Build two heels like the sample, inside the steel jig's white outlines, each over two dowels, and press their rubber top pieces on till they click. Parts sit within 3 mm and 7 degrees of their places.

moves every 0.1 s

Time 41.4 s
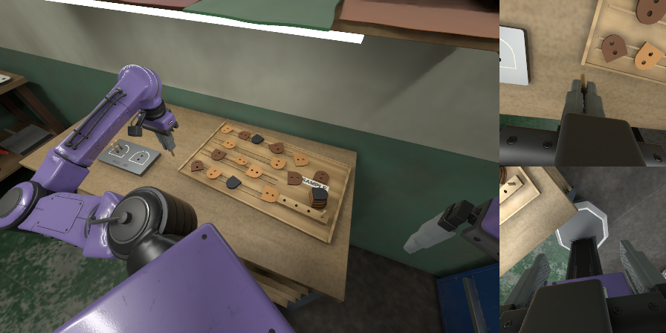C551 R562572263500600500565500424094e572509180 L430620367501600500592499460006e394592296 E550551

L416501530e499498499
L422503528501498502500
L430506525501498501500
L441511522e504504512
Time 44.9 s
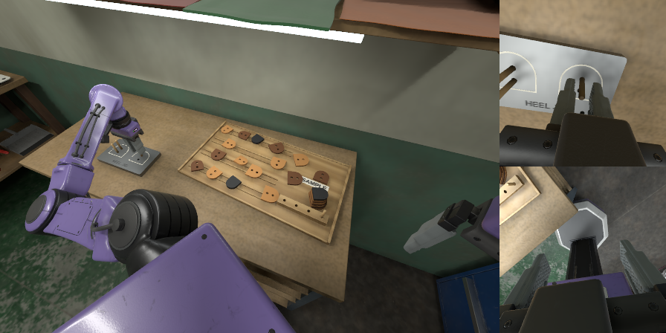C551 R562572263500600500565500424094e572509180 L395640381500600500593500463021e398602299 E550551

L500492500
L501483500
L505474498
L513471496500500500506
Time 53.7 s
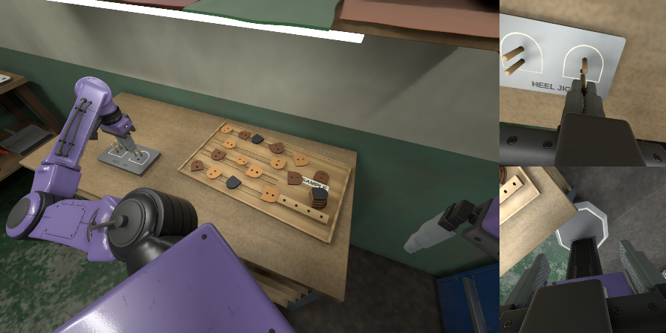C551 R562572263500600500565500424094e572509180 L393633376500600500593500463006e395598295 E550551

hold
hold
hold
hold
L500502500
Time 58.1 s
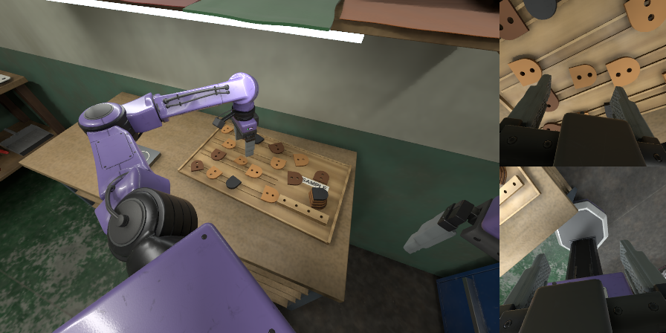C551 R562572263500600500565500424094e572509180 L498630377499600499539500408080e420577339 E550551

L598501501501521499500
L598501500501520499500
L595503498501519499500
L586505497501516498500
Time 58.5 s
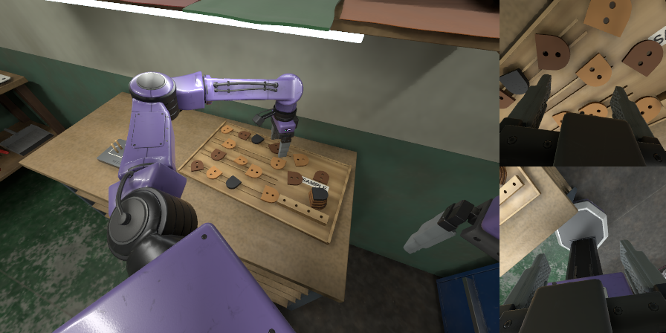C551 R562572263500600500565500424094e572509180 L528631377498600500518500402080e446565351 E550551

L575508497501513498500
L554509499501509498500e551501503
L536508500
hold
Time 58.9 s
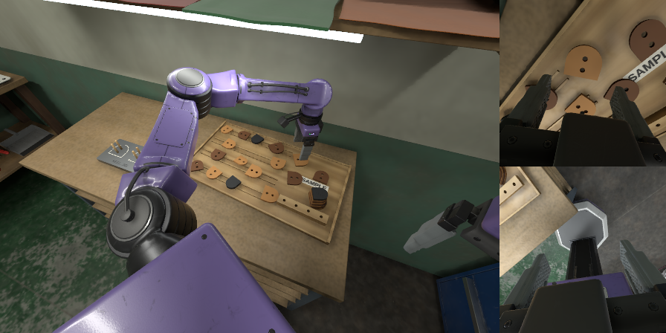C551 R562572263500600500565500424094e572509180 L545634376499600500508500400080e465564353 E550551

hold
L502500501
hold
hold
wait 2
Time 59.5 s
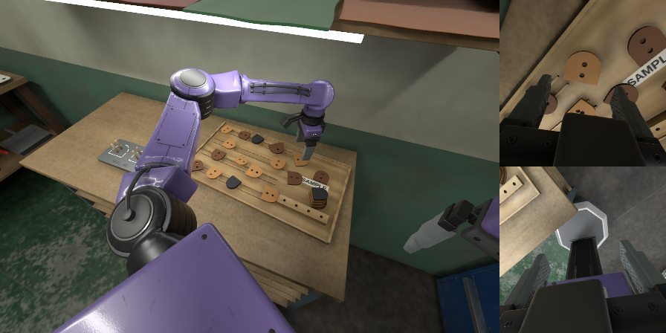C551 R562572263500600500565500424094e572509180 L546634377500600501508501400080e467564353 E550551

L500508500500501500494
L500517501
L500530501500502500500
L500537502500503500500
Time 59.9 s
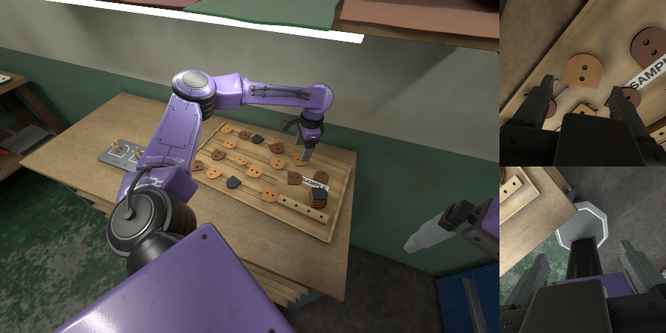C551 R562572263500600500565500424094e572509180 L546638377500600501507501400074e468566353 E550551

L500535501
L500527501
L500516500
Le501507501
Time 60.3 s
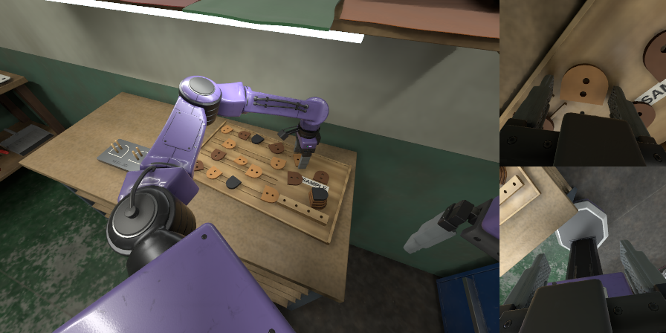C551 R562572263500600500565500424094e572509180 L546648377500600500505500400074e469569353 E550551

hold
L500500500500500500460
L500500500500500500460
L500500500500500500460
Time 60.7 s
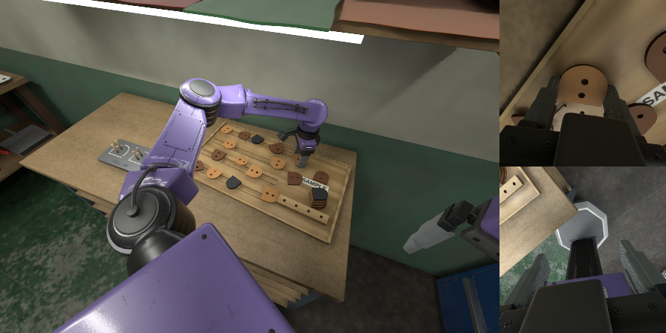C551 R562572263500600500565500424094e572509180 L546649377500600500505500400059e469570354 E550551

L500500500500500500490
L500500500500500500490
L500500500500500500490
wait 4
L501491500
L501480500
L501464500
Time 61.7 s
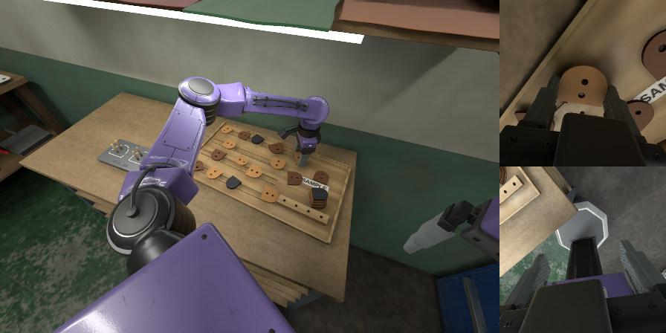C551 R562572263500600500565500424094e572509180 L546645377500600500505500400059e469569353 E550551

L497454500
L487455500500499500500
L473464501500498500500e470490499
L450477503500496501500e450500498
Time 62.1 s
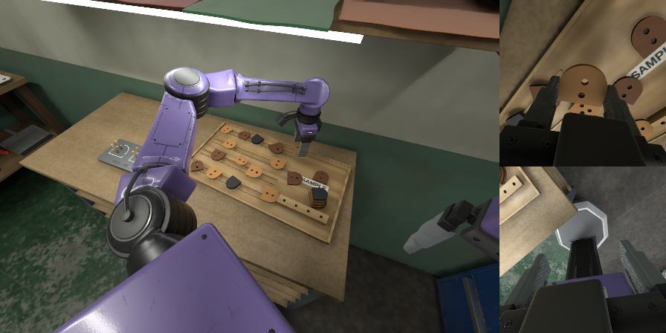C551 R562572263500600500565500424094e572509180 L542632377501600501506501400059e464564353 E550551

L429487505499494501500
L414495506499492501500
L406499506499491500500
L404501504500489500500
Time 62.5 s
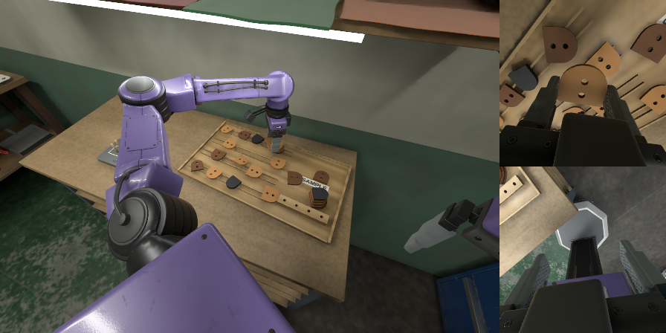C551 R562571263500600500565500424094e572509180 L516629379501600501514501401059e441567350 E550551

L405501503500488501500
L406502503499486501500
L407502503499485501500
L405501503499483501500e447536449
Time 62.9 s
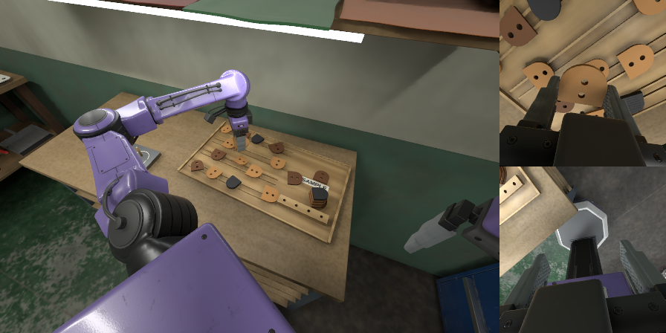C551 R562571263500600500565500424094e572509180 L486629381502600501529500404059e417579337 E550551

L403500503500482501500
L403499503500480502500
L404500504500479502500
L405500506500478502500
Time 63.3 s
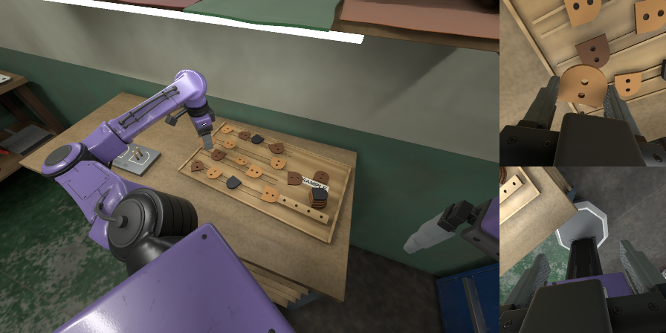C551 R562572263500600500565500424094e573509180 L456630382501600501549500413059e403589320 E550551

L404500508500478501500
L402500509500477501500e486512465
L401500507500476501500e490511471
L402499505500476501500e493509477
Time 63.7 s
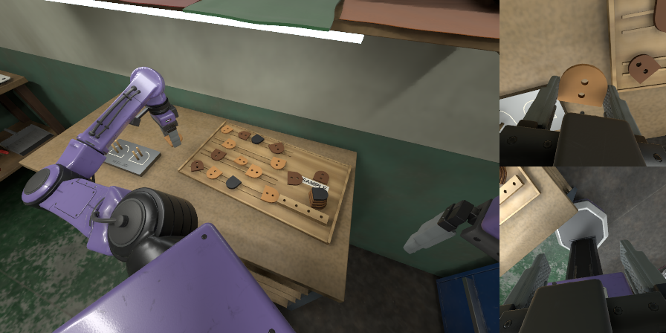C551 R562572263500600500565500424094e572509180 L425629384501600501569500428059e398593308 E550551

L404499503500476501500e495506483
L408500502500477501500e497504489
L413501501500479501500e499502495
L422501502500481501500e501501501
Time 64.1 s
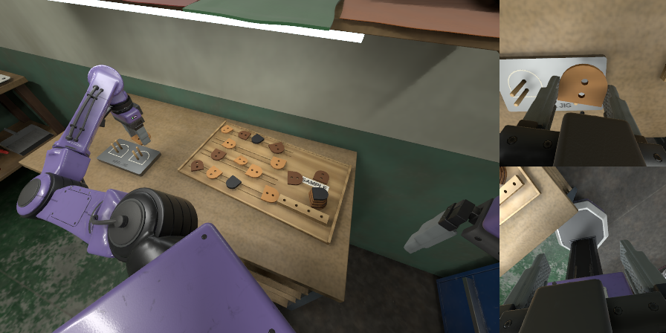C551 R562571263500600500565500424094e572509180 L396629385501600501585500447059e397595304 E550551

L431501502500484501500e503500507
L441502503500486501500
L450503503501489501500
L458506503501491502500
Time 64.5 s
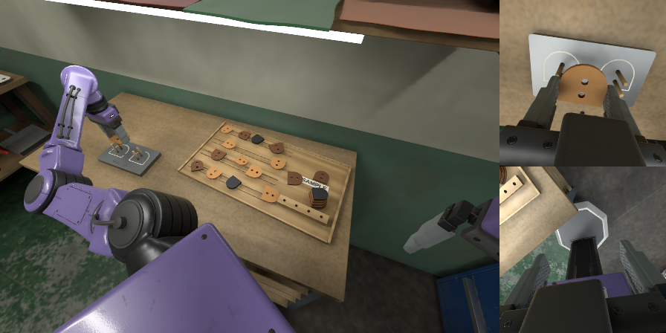C551 R562572263500600500565500424094e572509180 L378630386501600501592499460059e398595307 E550551

L467507503501493502500
L478509502
L487509501
hold
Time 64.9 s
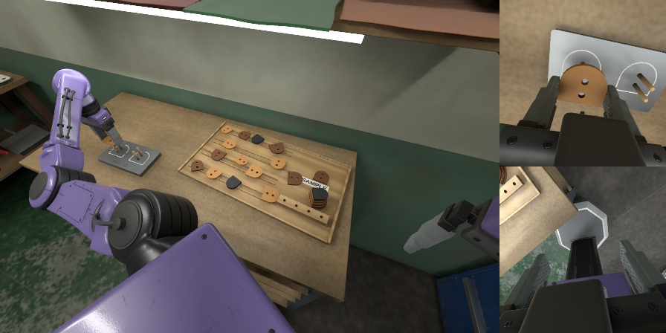C551 R562572263500600500565500424094e572509180 L371633387500600501593501464059e399594309 E550551

hold
L499501500
hold
L500500500
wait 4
L500499500
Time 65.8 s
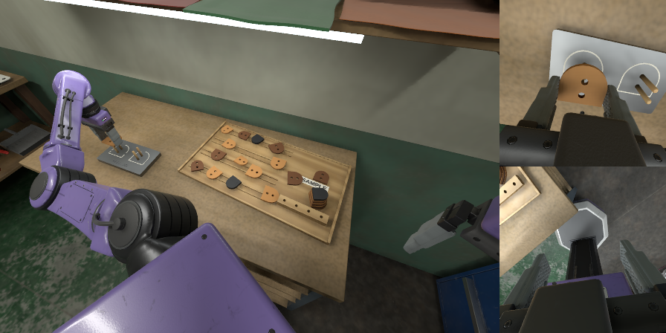C551 R562572263500600500565500424094e572509180 L370634387499600501594501465059e399595309 E550551

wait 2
L500501499499500500500
L500503499
L500505499
L500505500
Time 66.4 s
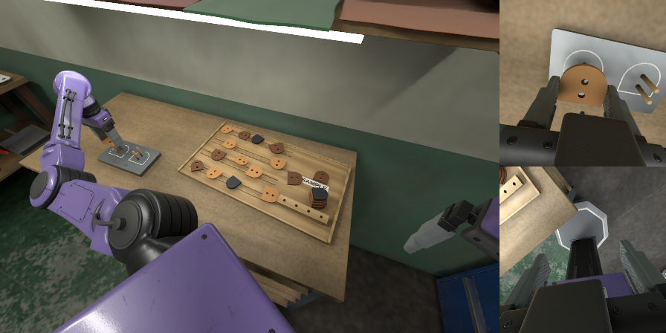C551 R562572263500600500565500424094e572509180 L370634387499600501594501465059e399594309 E550551

L500505500
L500504500
L500504499
L500504499
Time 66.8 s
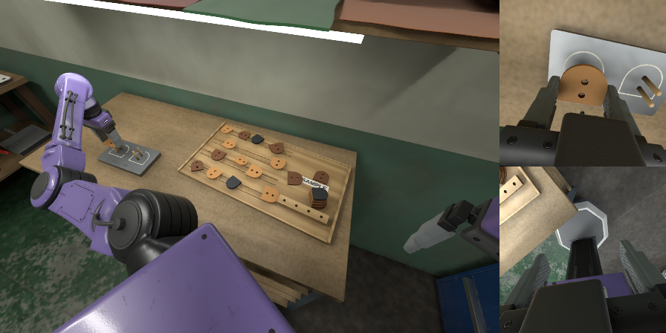C551 R562572263500600500565500424094e572509180 L370636387499600501594501465059e399595309 E550551

hold
hold
hold
hold
L500507500
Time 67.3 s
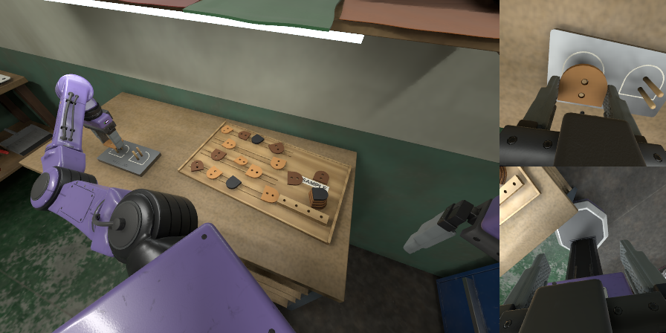C551 R562572263500600500565500424094e572509180 L370637387499600501594501465059e399595309 E550551

L500515500e503509500
L500524500
L501527500
L500522500
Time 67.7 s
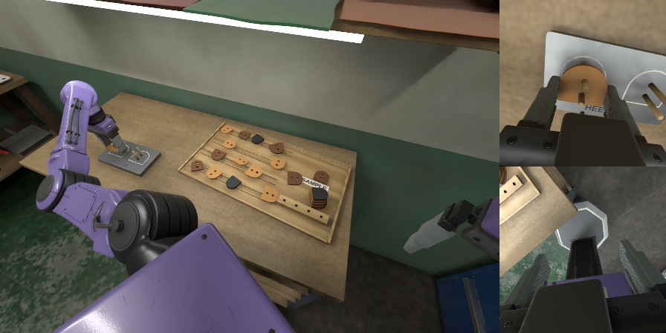C551 R562572263500600500565500424094e572509180 L370643387499600500594501465059e400598309 E550551

L500515500500501500514
L500507500500500500512
hold
L500500500500500500500
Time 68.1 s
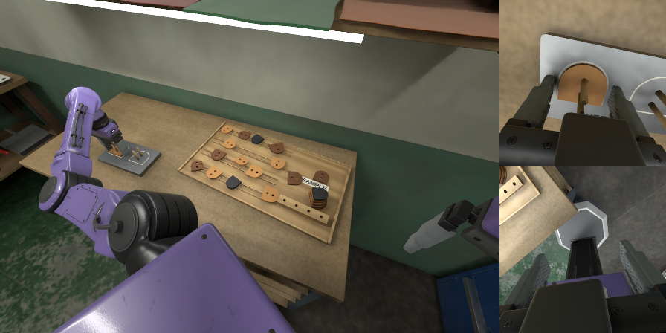C551 R562572263500600500565500424094e572509180 L370647387499600500593501464073e400599309 E550551

hold
hold
hold
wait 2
L501492500
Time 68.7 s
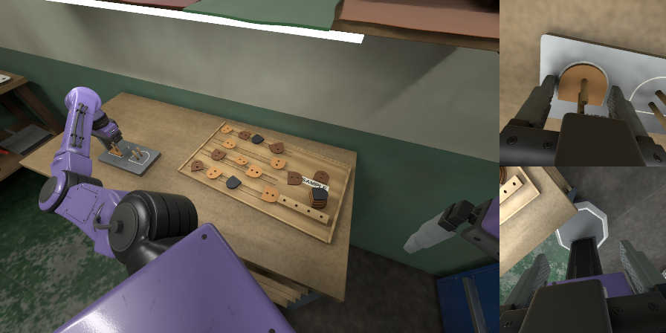C551 R562572263500600500565500424094e572509180 L370646387499600500593501464071e400599309 E550551

L501483500
L501469501e498491502
L504460500e497488503
L516461496500503500500e495492495
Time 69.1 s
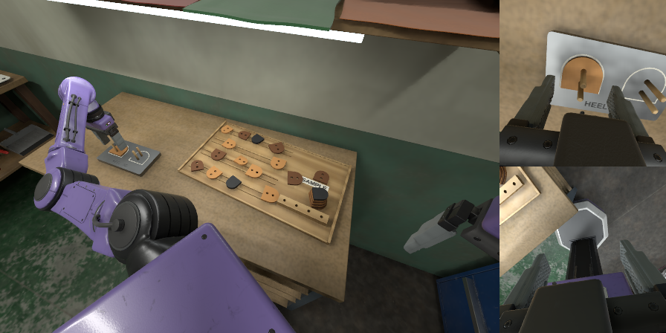C551 R562572263500600500565500424094e572509180 L371637387499600500593501464071e399596309 E550551

L532470490500507500500e492496484
L552481483500513500500e490501473
L568490476500517500500e490504467
L580496471499522499500e492506466
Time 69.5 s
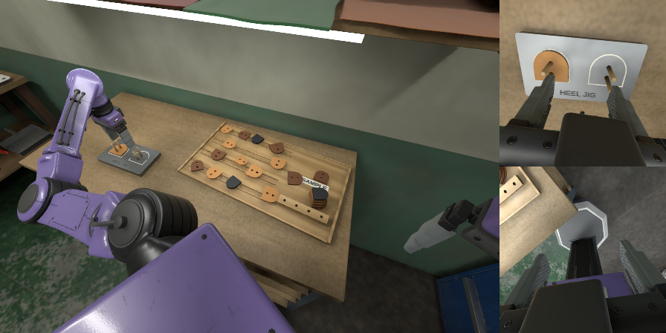C551 R562572263500600500565500424094e572509180 L387630382498600502588502452071e397596302 E550551

L586500468499524499500e494505470
L588502468498527499500e496503478
L588502469499528499500e497500485
L589502470498530499500e498499494
